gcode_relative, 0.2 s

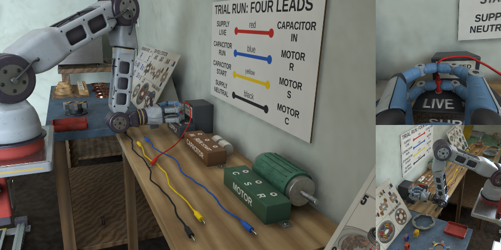R 855 191 79, 99 7 7, 8 -100 -3, 0, tips 19 -8 131, 18 5 130, -18 9 129, -18 -11 129. Base. Camera 446 -1009 404, 32 90 -29, 94 -34 0

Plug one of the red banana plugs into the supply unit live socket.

G91 G1 X0.0 Y0.0 Z0.0 A0.0 B0.0 C0.0 S21.0
M100 (thumb) 0.0 -13.1 4.5
M100 (index) 0.0 18.2 5.6
M100 (middle) 0.0 14.3 5.2
M100 (ring) 0.0 -14.5 5.3
